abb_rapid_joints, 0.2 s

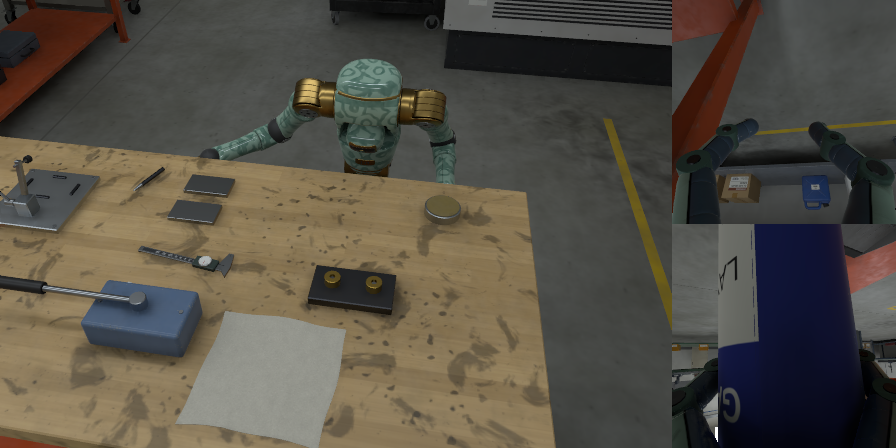R joints -26 25 54 91 21 -37 -63, 160 -620 658, 37 -72 -59, 89 46 0, 53, tips 0 -31 96, 0 33 97. L joints -35 12 14 129 -5 -80 -15, 158 320 588, 10 40 -91, -97 24 0, 29, tips 0 20 97, 0 -20 97. Torso joints 229. Camera 1512 157 1829, -73 -13 -67, -17 99 0
T_ROB_R: MoveAbsJ [-26.1,25.1,54.3,91.4,20.5,-36.6,-62.7], vmax, fine, tool0;
T_ROB_R: g_MoveTo 53.1;
T_ROB_R: Set_thumb [0.0,-30.5,95.7];
T_ROB_R: Set_index [0.0,33.4,96.7];
T_ROB_L: MoveAbsJ [-35.4,11.8,14.4,129.4,-4.8,-79.9,-14.7], vmax, fine, tool0;
T_ROB_L: g_MoveTo 29.5;
T_ROB_L: Set_thumb [0.0,20.2,96.6];
T_ROB_L: Set_index [0.0,-20.2,96.8];
Set_torso [228.9];

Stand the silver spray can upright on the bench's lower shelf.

T_ROB_R: MoveAbsJ [-27.3,25.4,54.6,92.8,21.3,-36.9,-61.4], vmax, fine, tool0;
T_ROB_R: g_MoveTo 38.0;
T_ROB_R: Set_thumb [0.0,-1.3,88.0];
T_ROB_R: Set_index [0.0,-12.7,75.7];
T_ROB_L: MoveAbsJ [-35.8,11.8,14.8,130.9,-4.5,-80.1,-14.5], vmax, fine, tool0;
T_ROB_L: g_MoveTo 30.1;
T_ROB_L: Set_thumb [0.0,20.4,96.6];
T_ROB_L: Set_index [0.0,-20.6,96.9];
Set_torso [204.2];
